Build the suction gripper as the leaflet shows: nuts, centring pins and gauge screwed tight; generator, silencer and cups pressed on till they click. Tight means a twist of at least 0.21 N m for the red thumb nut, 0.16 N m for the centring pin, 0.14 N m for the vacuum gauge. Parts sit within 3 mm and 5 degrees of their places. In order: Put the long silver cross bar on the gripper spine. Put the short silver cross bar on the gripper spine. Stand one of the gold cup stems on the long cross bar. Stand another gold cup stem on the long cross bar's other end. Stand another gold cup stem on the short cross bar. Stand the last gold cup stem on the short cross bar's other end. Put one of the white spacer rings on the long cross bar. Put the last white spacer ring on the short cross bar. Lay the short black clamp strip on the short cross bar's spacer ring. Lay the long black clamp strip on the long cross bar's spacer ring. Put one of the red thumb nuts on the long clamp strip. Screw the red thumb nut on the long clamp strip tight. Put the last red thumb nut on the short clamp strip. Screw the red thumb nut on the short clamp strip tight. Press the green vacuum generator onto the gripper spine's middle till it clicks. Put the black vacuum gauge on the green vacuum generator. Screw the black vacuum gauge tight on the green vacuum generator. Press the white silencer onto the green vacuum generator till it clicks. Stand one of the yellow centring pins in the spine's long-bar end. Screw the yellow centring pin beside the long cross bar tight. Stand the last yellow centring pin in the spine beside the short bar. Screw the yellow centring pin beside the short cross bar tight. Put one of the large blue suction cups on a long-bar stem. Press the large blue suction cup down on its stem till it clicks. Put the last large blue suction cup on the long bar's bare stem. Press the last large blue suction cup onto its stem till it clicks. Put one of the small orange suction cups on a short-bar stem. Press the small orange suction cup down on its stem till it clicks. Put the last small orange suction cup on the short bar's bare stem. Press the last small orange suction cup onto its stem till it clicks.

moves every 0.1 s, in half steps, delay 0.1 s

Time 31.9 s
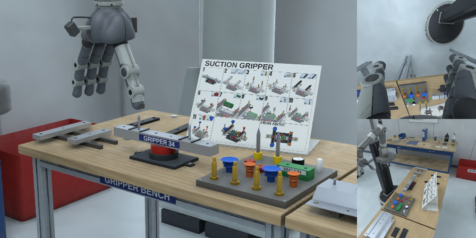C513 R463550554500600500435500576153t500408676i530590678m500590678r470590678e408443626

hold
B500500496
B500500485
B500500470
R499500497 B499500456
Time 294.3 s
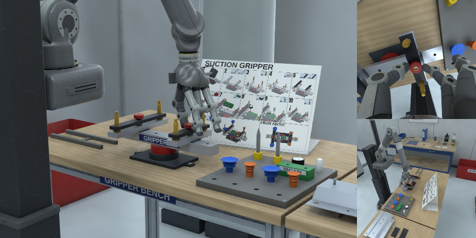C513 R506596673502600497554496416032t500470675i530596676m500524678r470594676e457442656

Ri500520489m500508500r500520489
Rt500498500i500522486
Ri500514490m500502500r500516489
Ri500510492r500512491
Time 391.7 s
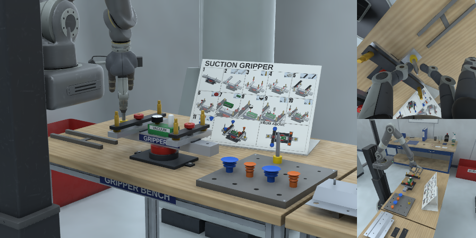C513 R453590714496599515469484594017t500479676i530620661m500519678r470623658e449437653

R502500501499402502500i500505496
R501500503499398502500e559524493
R502502501499396502500i500501499
R500502500499392502500i500501499
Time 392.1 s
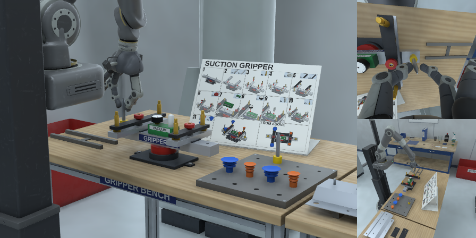C513 R453589714486599507412485545017t500479676i530624658m500519678r470624657e462442651

R500500500500390500500
R500500500500388500500i500502498
R499500502498388499500
R499502502498420499500
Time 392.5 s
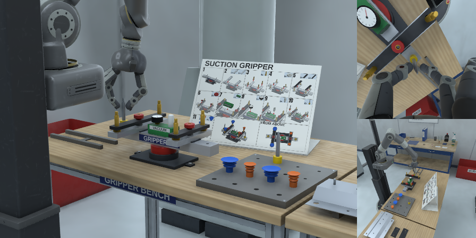C513 R453589714486599494409485462017t500479676i530623659m500519678r470624657e470448653

R499502502500466500500
R498500499
hold
Ri500503497
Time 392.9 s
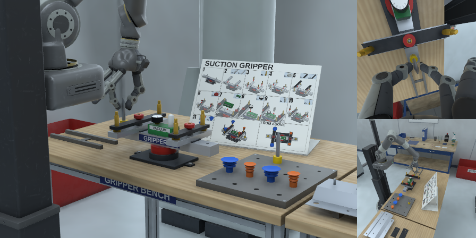C513 R453589714488599491422485440017t500479676i530623659m500519678r470624657e471449653

hold
hold
R500502500
hold
hold
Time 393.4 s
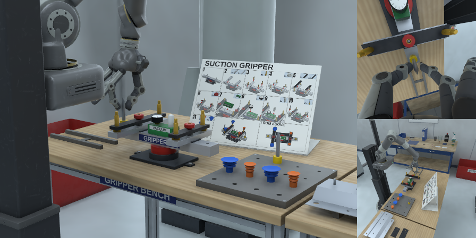C513 R453590714488599491421485440017t500479676i530622659m500519678r470624657e471449654

hold
Ri500502498m500499500
Rt500505500m500494500
R500500500500502500500
Rm500494500
R498500499500502500500t500499500m500494500
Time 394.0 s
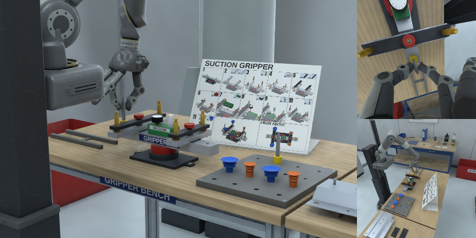C513 R453590714488599491421485441009t500482676i530621660m500514679r470624657e471449654

Rt500503499m500495498r500500501
R498500499500510500500t500509496i500499500m500487494r500496504
R500500500500548500500t500515494i500496503m500481490r500493506
R501500498500588500500t500516494i500493506m500480490r500493506
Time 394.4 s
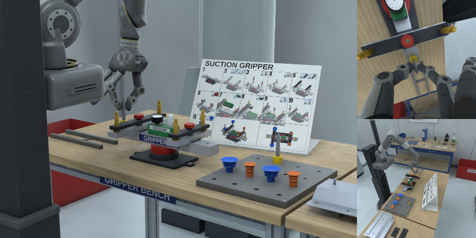C513 R453590714486599493412485455007t500482676i530617664m500512678r470622660e470448653

R501498498500606500500i500494504m500480490r500492506
R499498497500610500500t500515494i500496503r500492506
R499498497500610500500i500496503r500492506
R499498497500608500500i500494504r500492505
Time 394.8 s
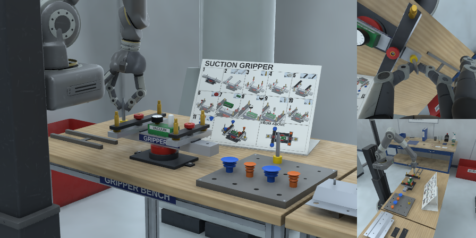C513 R453590714486599505408485536006t500483676i530611668m500512678r470612667e463442651

R498498499502606501500i500497502r500492505
R498498499502604501500r500492505
R498498499500598500500i500499500r500492505
R498498499500592500500
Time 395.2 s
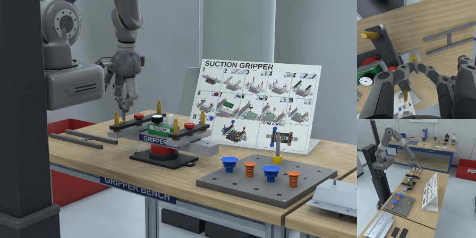C513 R453590714494599514462484591006t500483676i530607671m500512678r470603673e450438653

R498498499500590500500i500498501
R498498499500586500500i500495503
R497498501501584498500
R497498501499582497500
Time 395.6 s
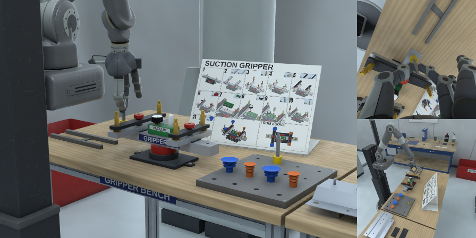C513 R453590714504599515528484595006t500483676i530603673m500512678r470600675e435436657

R497498501498582499500e417506524
R499498502500584500500
R499498502501590498500
R499498502499598497500
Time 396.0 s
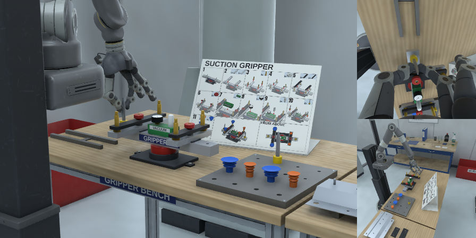C513 R453590714512599509581485556006t500483676i530601674m500512678r470599675e418438662

R499500502498604499500
R499498502501608498500
R499498502501580498500
R500498500498534499500
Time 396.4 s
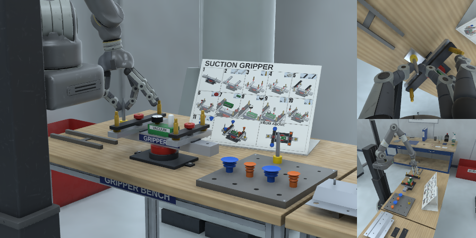C513 R453590714515599498598485487006t500483676i530601674m500512678r470599675e403445668

R500498500500506500500
hold
Rt500513495m500480491
Rt500506498m500490496
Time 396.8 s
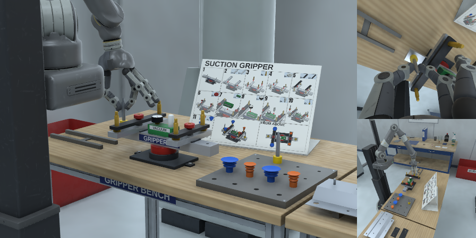C513 R453590714515599498597485484006t500483676i530601674m500512678r470599675e403445668

R500498500500498500500t500499500m500500501
R501498498500468500500t500498500m500502500
R501500498500424500500t500497500m500503500
R501500498500398500500t500497500m500503499
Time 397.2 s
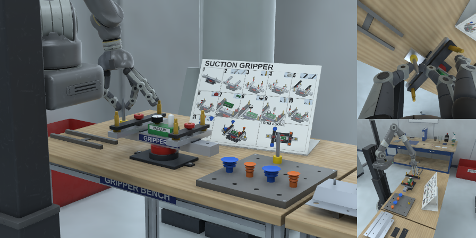C513 R453590714515599502598485512011t500481676i530601674m500515679r470599675e407442666

R501498498500394500500
R501498498500400500500i500505497m500503500r500506497
R501500498500410500500t500500499i500513491r500514491
R501500498499416502500t500501500i500514491m500502500r500514491
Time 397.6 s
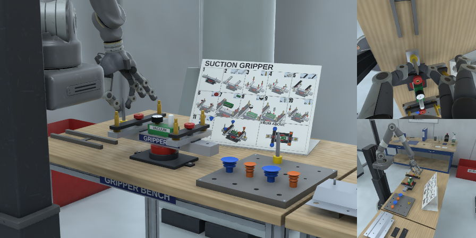C513 R453590714510599512561484577016t500479676i530605671m500518678r470605672e423437660

R503498499499418502500t500501500i500514490r500512492
R503498499501418503500t500500501i500512491r500512491
R500500500501418503500i500509493r500510492
R502500501499414502500t500499500i500506495r500507494
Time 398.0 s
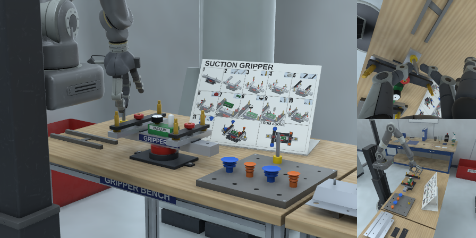C513 R453590714501599516502484599016t500479676i530622660m500519678r470620661e439436655

R502500501499412502500r500504496
R503500499499408502500i500502498
R503502499499404502500r500502498
R502500501501400503500r500504496
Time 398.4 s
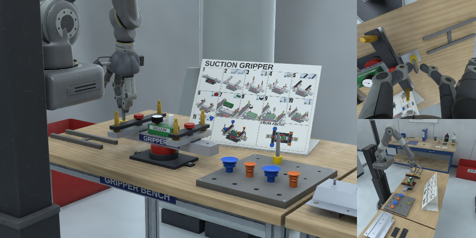C513 R453590714491599512436485575017t500479676i530623658m500519678r470621660e455439652

R500502500499396502500i500502498
R502502501500394500500
R501500503500390500500e541528507
R499500502499388502500
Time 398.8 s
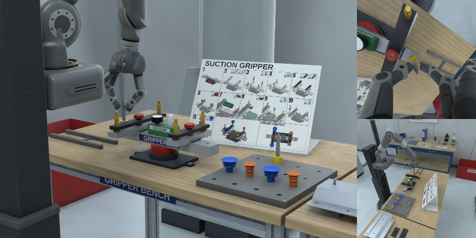C513 R453590714485599501401485502017t500479676i530623659m500519678r470622660e467445651

R497500501499388502500
R499500502500402500500
R499500502500448500500
R498500499500486500500
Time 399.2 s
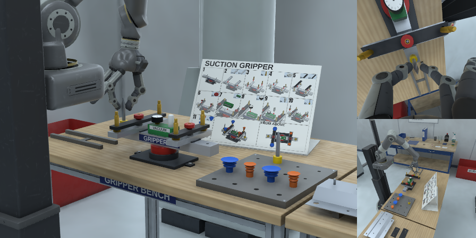C513 R453590714487599491421484440017t500479676i530623659m500519678r470622660e472449653

hold
hold
Rt500505500i500502498m500495500r500503497
R500500500498502499500
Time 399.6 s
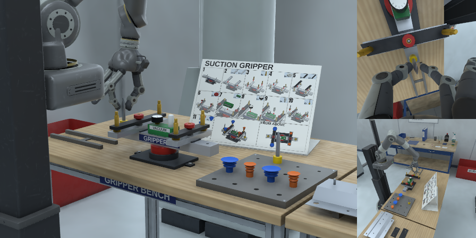C513 R453590714487599491422484440016t500479676i530623659m500518678r470622660e472449653

R500500500498504499500t500505500m500495500
Rt500499500m500494500
R498500499500502500500m500495500
R498500499500508500500t500505498m500496498
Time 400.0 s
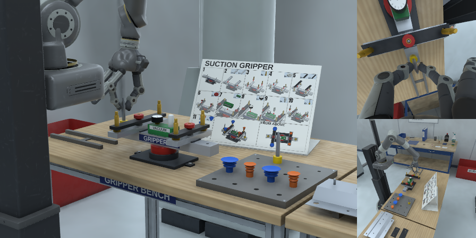C513 R453590714487599490420484442010t500480677i530622660m500513679r470621660e471449654

R501502498500544500500t500512496i500499500m500489495r500501499
R501502498500580500500t500517494i500496503m500482491r500497503
R499500497502596501500t500516494i500493506m500480490r500493505
R499498497502602501500i500494505m500479490r500492506
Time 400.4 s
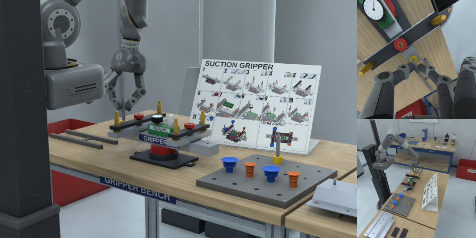C513 R453590714484599498402484489006t500483676i530615666m500512678r470617664e468446652

R499498497500604500500t500515494i500495503r500492506
R498500499500604500500i500496503r500492505
R496500498500604500500i500497502r500493504
R496498498500604500500
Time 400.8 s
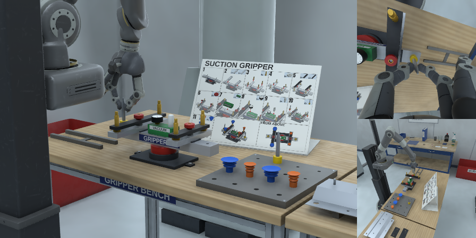C513 R453590714488599510424484563006t500483676i530608671m500512678r470607671e459440651

R498498499500602500500r500494503
R498498499500598500500r500493504
R498498499500592500500i500499501r500493504
R497498501500586500500
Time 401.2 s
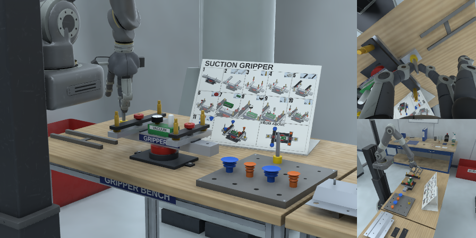C513 R453590714498599515488485598006t500483676i530608670m500512678r470600674e445437654

R497498501501584498500
R497498501501584498500i500500499r500498501
R497498501501584498500
R499500502500584500500e417508524
